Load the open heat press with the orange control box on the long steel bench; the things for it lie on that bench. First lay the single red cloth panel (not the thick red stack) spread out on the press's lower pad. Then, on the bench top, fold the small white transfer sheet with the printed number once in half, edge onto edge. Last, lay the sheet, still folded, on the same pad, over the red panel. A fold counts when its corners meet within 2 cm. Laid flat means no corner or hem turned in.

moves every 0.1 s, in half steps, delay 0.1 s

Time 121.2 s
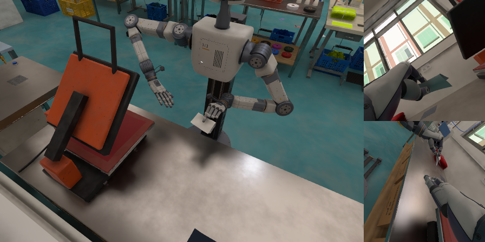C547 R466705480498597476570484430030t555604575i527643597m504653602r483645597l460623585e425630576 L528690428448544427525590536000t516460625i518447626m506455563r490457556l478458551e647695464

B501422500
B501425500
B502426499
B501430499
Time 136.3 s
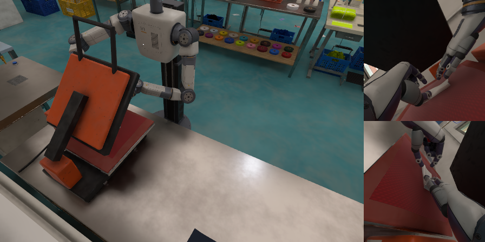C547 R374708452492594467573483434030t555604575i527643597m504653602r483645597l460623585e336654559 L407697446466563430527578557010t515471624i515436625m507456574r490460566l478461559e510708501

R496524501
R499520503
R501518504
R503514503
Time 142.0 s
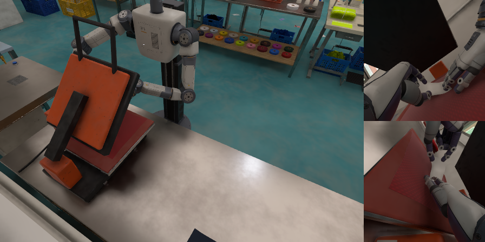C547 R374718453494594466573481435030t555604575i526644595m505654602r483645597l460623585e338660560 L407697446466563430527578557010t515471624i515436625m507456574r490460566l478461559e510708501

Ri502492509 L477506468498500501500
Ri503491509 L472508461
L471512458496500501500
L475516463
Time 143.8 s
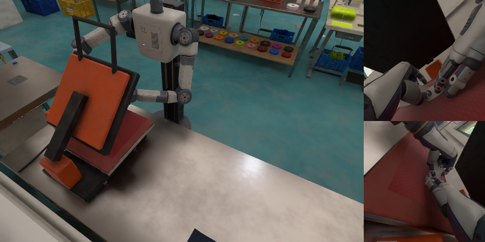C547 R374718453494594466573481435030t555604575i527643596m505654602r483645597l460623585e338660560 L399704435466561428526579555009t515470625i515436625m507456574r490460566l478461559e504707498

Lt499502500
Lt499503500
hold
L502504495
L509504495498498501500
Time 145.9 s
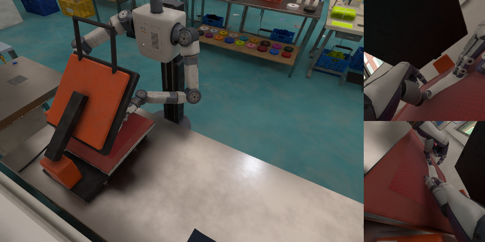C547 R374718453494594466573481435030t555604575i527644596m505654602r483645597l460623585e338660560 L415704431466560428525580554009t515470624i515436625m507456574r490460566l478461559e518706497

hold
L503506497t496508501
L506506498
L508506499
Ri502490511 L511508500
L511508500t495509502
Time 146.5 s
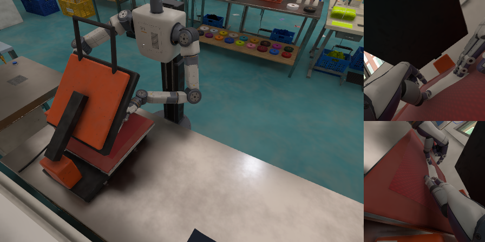C547 R374718453494594466573481435030t555604575i527644596m505654602r483645597l460623585e338660560 L415704431466560428525580554009t515470624i515436625m507456574r490460566l478461559e519706497

Ri502489511
hold
Lt494510501
Lt494511501
Ri502489510
hold
Lt493512500
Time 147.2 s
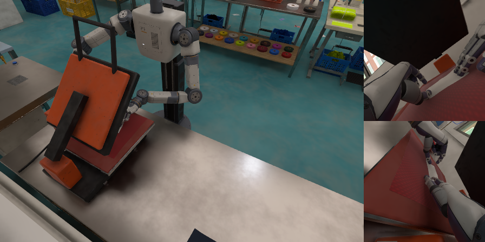C547 R375718453494594466573481435030t555604575i527644597m505654602r483645597l460623585e338660560 L416704431466560428525580554008t516469625i515436625m507456574r490460566l478461559e520706498

R496508500 L503504497
R497504499 L501500497
R501498497 L501496497499500498500t493512501
R502494495 L501492497
R500490496 L502488499
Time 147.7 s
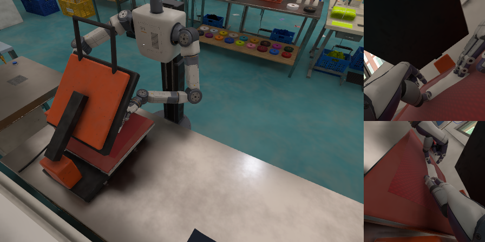C547 R375717452494594466573482435029t555604575i528642598m505654602r483645597l460623585e338659560 L416704431466560427525580554012t514473624i515436625m507456574r490460566l478461559e520706498

R499486498i500493507 L500484500t496506501
R497478503i499495504 L500476500t498502500
R497470510i499499501 L503468501t501498500
R494466528i499505495 L519468505502504499500t505492499
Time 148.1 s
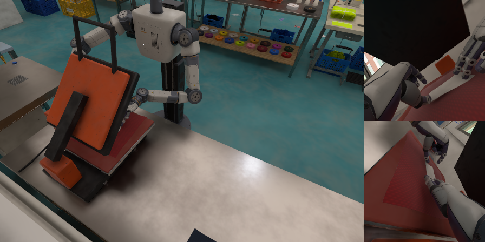C547 R375714452492594467574483435025t555604575i528634606m505654602r483645597l460623585e338658559 L416701431466560427525580554019t509480625i515436625m507456574r490460566l478461559e520706497

R488470552501502502500i499507494 L544474513505508496500t505492499
R483472568i499507494 L560482518509510495500e576478486
R481474574503504501500i499504496 L565484520509510495500t502497500
R481476574i500502498 L567484517509512495500
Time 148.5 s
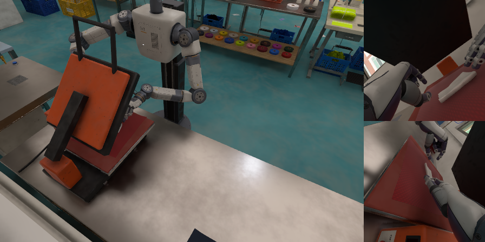C547 R373708461491594468573484434029t555604575i527642599m505654602r483645597l460623585e334654568 L423695433464563431529578556011t514472624i515436625m507456574r490460566l478461559e528704495

R481476574i500502497 L567486517509512495500
R485478566502502499500i500502497 L560486516509510495500
R488482554 L548490514507508495500
R492490535503502501500i500501498 L531494507
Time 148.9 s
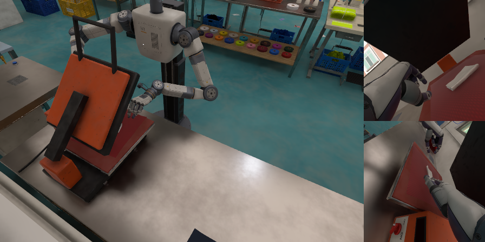C547 R369703475490594468572485432029t555604575i527643598m505654602r483645597l460623585e330649582 L436693437462568438536573557010t515471624i515436625m507456574r490460566l478461559e544697493

L513498501502502499500
R498500501500500500500
R499502498
hold
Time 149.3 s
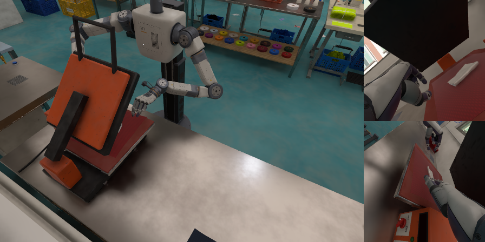C547 R368702480490595469572486432029t555604575i526641600m505654602r483645597l460623585e330647586 L440692438461570440539572558010t515471624i515436625m507456574r490460566l478461559e550694493

hold
hold
L501500502
hold
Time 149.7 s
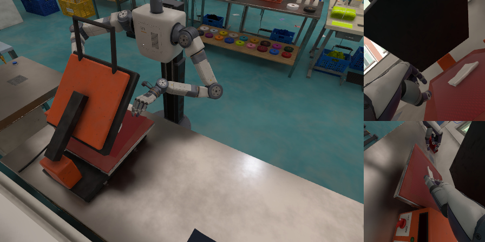C547 R368702480490595469572485432029t555604575i526641600m505654602r483645597l460623585e330648586 L440692438461570440539572558010t515471624i515436625m507456574r490460566l478461559e550694493

hold
hold
R494498517500502500500 L509502512
R487496539500506500500 L519502523498500501500e525492514
R480492565500508500500 L531502535495500504500e539490528
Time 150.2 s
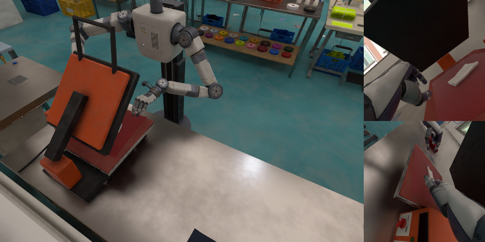C547 R368702480490595469571485432029t555604575i526641600m505654602r483645597l460623585e330647587 L441692439461570440539572558010t515471624i515436625m507456574r490460566l478461559e550694493

R478490581497510499500 L537504546493500505500
R476490588497512499500 L541506551493500505500
R474490589499512498500 L541506551495500504500
R474490589499512498500 L540506549495500504500
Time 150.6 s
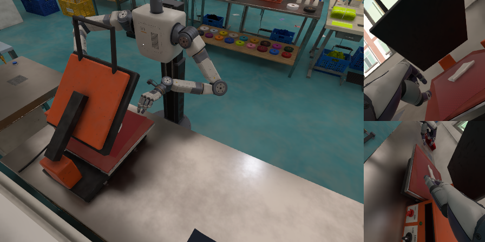C547 R364700493488594469567484428029t555604575i526641600m505654602r483645597l460623585e331642604 L446692446460567437537574556010t515471624i515436625m507456574r490460566l478461559e558692501

R475490585499510498500 L539506545493500505500e544476543
R479492574500508500500 L535506540
R483494556502506499500 L525504531497500503500
R492498529502504499500 L513502517
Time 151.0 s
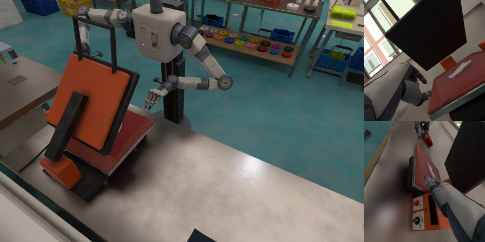C547 R359698512486594469561483423029t555604575i526641600m505654602r483645597l460623585e335632621 L455693456457563435535578552010t515471624i515436625m507456574r490460566l478461559e567687509

L504502505
R500502500
R500500500500500500500
R500500500
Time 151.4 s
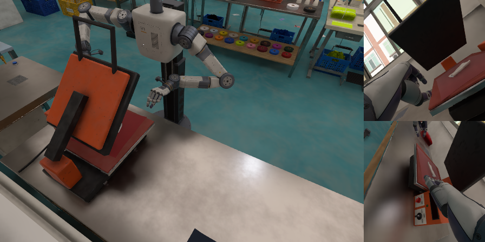C547 R358698516486594469560483421029t555604575i526641600m505654602r483645597l460623585e337630625 L457693458457562434534579552010t515471624i515436625m507456574r490460566l478461559e569686511

R500500500
L494502490
L482504470
L468504446502498499500
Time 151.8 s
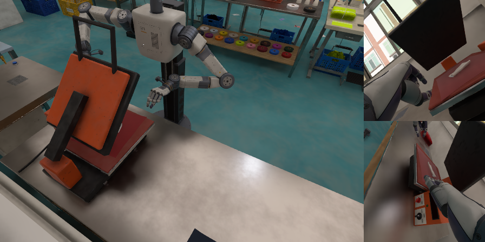C547 R358698516486594469560483421029t555604575i526641600m505654602r483645597l460623585e337629625 L456694458457562434534578552010t515471624i515436625m507456574r490460566l478461559e569686511

L456506425503496497500e446530448
L449506412505496496500e437528436
L445508407505496496500e432524434
L445508407506498498500
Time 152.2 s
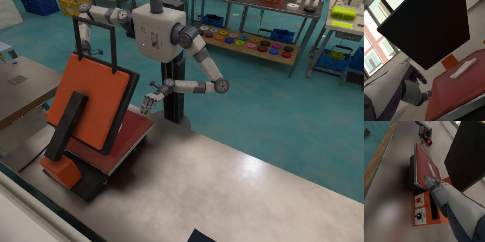C547 R358698516486594469559483421029t555604575i526641600m505654602r483645597l460623585e337629625 L449695444459564435534577554010t515471624i515436625m507456574r490460566l478461559e559692502

L446506409506498498500
L446506409506496498500
L446508409505496496500e429504444
L446508409505496496500e430496441
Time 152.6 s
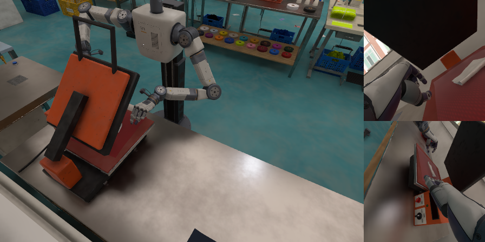C547 R358698516486594469559483421029t555604575i526641600m505654602r483645597l460623585e337629625 L438696426462567436534574558010t515471624i515436625m507456574r490460566l478461559e545695491

L447508407505496496500
L451514418
L463528437504498499500
L475534458
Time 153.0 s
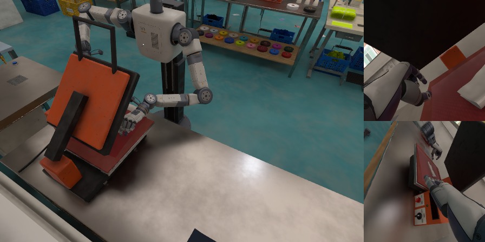C547 R357698516486594469559483421029t555604575i526641600m505654602r483645597l460623585e337629625 L428698408465570438534572561010t515471624i515436625m507456574r490460566l478461559e531694480

L486534475
L492524486
L498514494
hold
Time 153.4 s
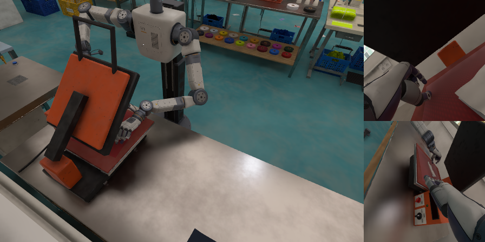C547 R358698516486594469560483421029t555604575i526641600m505654602r483645597l460623585e337629625 L424704402466571438534571562010t515471624i515436625m507456574r490460566l478461559e525696480

hold
hold
L500504500t499502500
hold
L500504500t499503501
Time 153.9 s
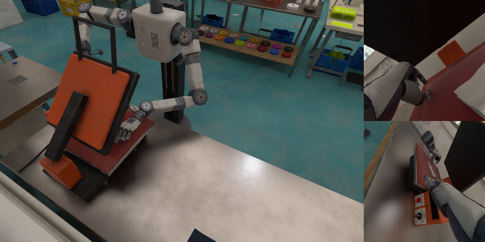C547 R358698516486594469559483421029t555604575i526641600m505654602r483645597l460623585e337629625 L424705402466571438534571562008t515469624i515436625m507456574r490460566l478461559e525696480

Lt499504501
Lt499505501
hold
Lt499506501
hold
L499504498t499507501
L498504494
L494504490t499507501
L487506483t499507502
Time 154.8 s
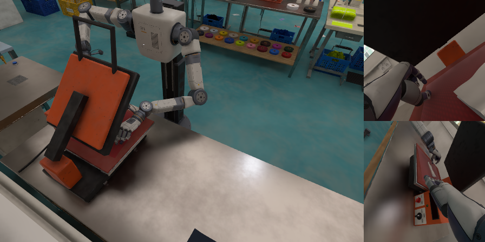C547 R358698516486594469559483421029t555604575i526641600m505654602r483645597l460623585e337629625 L423705401465570438534571562009t515469624i515436625m507456574r490460566l478461559e525696480

L484506480
L483506479t500507502
L481506479t500508501
L485506482t500508501
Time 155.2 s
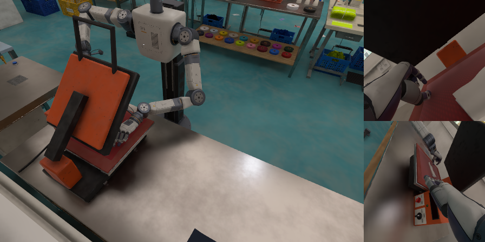C547 R358698516486594469559483421029t555604575i526641600m505654602r483645597l460623585e337629625 L421705398465570438534571562008t515469624i515436625m507456574r490460566l478461559e521695478

L488506485
Lt500508501
L496506495
Lt501508501
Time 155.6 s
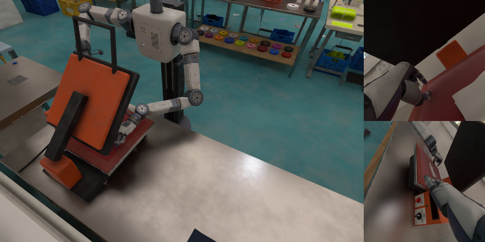C547 R358698516486594469560483421029t555604575i526641600m505654602r483645597l460623585e337629625 L419704396465570438534571562010t514471624i515436625m507456574r490460566l478461559e518695477

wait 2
L500494500
L501482504
L508466514
L517456528498502501500t500499500
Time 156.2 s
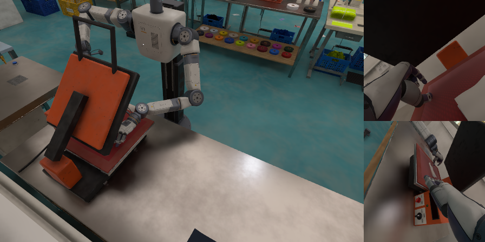C547 R357698516486594469559483421029t555604575i526641600m505654602r483645597l460623585e337630625 L419703396466571438534571562016t515477625i515436625m507456574r490460566l478461559e519694477

L533466554496502501500t500495500
L548484576496504501500t500494499e568508532
L556496590497504503500e579510543
L558494589495502504500e578506547
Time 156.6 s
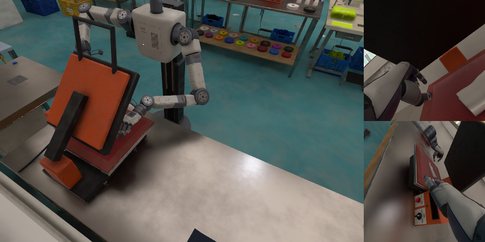C547 R358698516486594469559483421029t555604575i526641600m505654602r483645597l460623585e337630625 L426697408464569437535572560011t516472625i515435625m507456574r490460566l478461559e528695480

L556496590495502504500
L557496592494502502500
L555496593496504501500
L556496590496504501500e572490558
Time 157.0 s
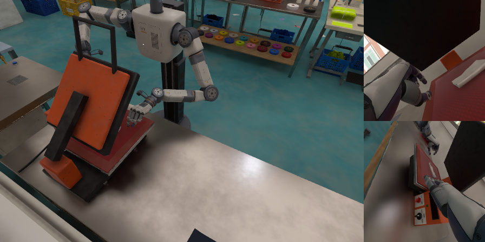C547 R358698516486594469559483421029t555604575i526641600m505654602r483645597l460623585e337630625 L437696426461566436534575557010t516471624i515435625m507456574r490460566l478461559e542696490

L558496589495504504500e573482558
L556498590e571480563
L554498591494502502500e568476566
L553496589494502502500e566470565
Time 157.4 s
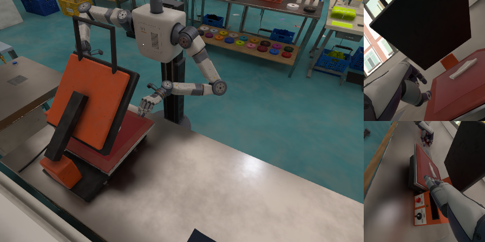C547 R358698516486594469559483421029t555604575i526641600m505654602r483645597l460623585e337630625 L448695444459564435534577554010t516471624i515435625m507456574r490460566l478461559e557693502

L546496575e558470555
L535498557499502503500e542474544
L520500531498502501500e525484525
hold
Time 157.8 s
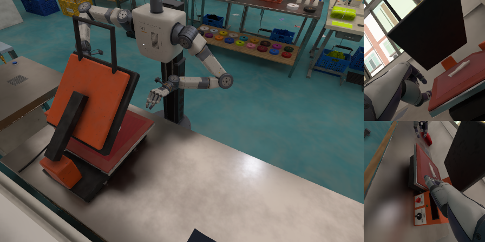C547 R358698516486594469559483421029t555604575i526641600m505654602r483645597l460623585e337629625 L457694457457562434534579552010t516471624i515435625m507456574r490460566l478461559e568688513

L500500500
hold
hold
hold
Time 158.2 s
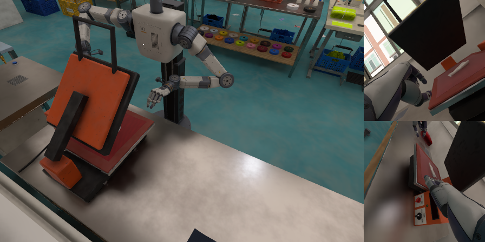C547 R358698516486594469559483421029t555604575i526641600m505654602r483645597l460623585e337630625 L457694458457561434534579551010t516471624i515435625m507456574r490460566l478461559e569687514

hold
hold
hold
hold
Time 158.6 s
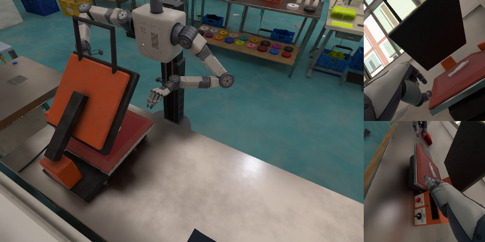C547 R358698516486594469559483421029t555604575i526641600m505654602r483645597l460623585e337630625 L457694458457561434534579551010t516471624i515435625m507456574r490460566l478461559e569687514

hold
hold
hold
hold
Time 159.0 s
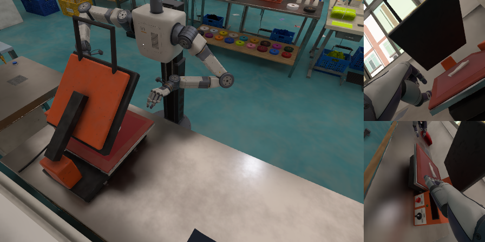C547 R358698516486594469559483421029t555604575i526641600m505654602r483645597l460623585e337630625 L457694458457561434534579551010t516471624i515435625m507456574r490460566l478461559e569687514

done
